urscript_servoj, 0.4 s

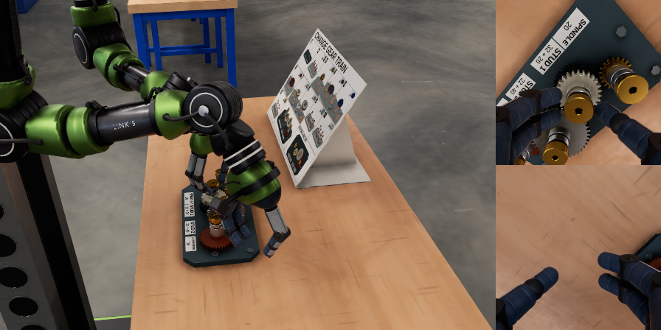R joints 15 -17 121 -19 -69 -150, 391 -340 162, 0 0 -100, -72 69 0, 38, tips 0 -28 145, 12 27 146, -12 27 146. L joints -58 -2 95 -40 -96 -86, 331 -46 87, 0 0 -100, 78 63 0, 32, tips 0 25 145, 12 -24 146, -12 -24 146. Torso joints 845. Base. Camera 327 -951 698, 8 84 -53, 99 -10 -2
servoj([0.2642, -0.2975, 2.1203, -0.3340, -1.2036, -2.6235]) # right
rq_move(179) # right
set_thumb([0.000, -0.028, 0.145]) # right
set_index([0.012, 0.027, 0.146]) # right
set_middle([-0.012, 0.027, 0.146]) # right
servoj([-1.0135, -0.0429, 1.6639, -0.7010, -1.6836, -1.5061]) # left
rq_move(191) # left
set_thumb([0.000, 0.025, 0.145]) # left
set_index([0.012, -0.024, 0.146]) # left
set_middle([-0.012, -0.024, 0.146]) # left
set_torso([0.845])
set_base([0.000, 0.000, 0.0000])

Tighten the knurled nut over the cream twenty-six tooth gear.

set_index([0.012, 0.026, 0.146]) # right
servoj([-1.0128, -0.0386, 1.6595, -0.7002, -1.6905, -1.5039]) # left
rq_move(206) # left
set_thumb([0.000, 0.020, 0.145]) # left
set_index([0.012, -0.019, 0.146]) # left
set_middle([-0.012, -0.020, 0.146]) # left
set_base([0.000, 0.000, -0.0001])
